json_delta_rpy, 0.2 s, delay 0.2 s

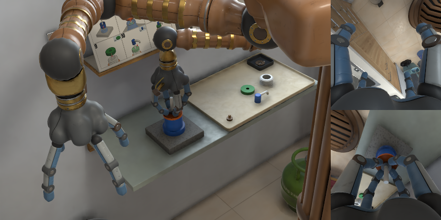R 446 433 127, -1 0 -100, 99 16 -1, 31, tips 0 -25 177, 25 -3 178, 3 25 177, -24 3 177. L -65 729 400, 0 0 -100, 57 -82 0, 195, tips 0 110 179, 110 0 179, 0 -110 179, -110 0 179. Camera -844 660 1107, 79 -12 -60, -21 -97 -8

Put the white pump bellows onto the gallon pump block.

{"right": {"position": {"x": 0.2, "y": -0.6, "z": 1.8}, "grip": 0.23, "middle": {"middle_x": -0.8, "middle_y": 1.2, "middle_z": 0.9}, "ring": {"ring_x": -0.9, "ring_y": -0.9, "ring_z": 0.4}}}
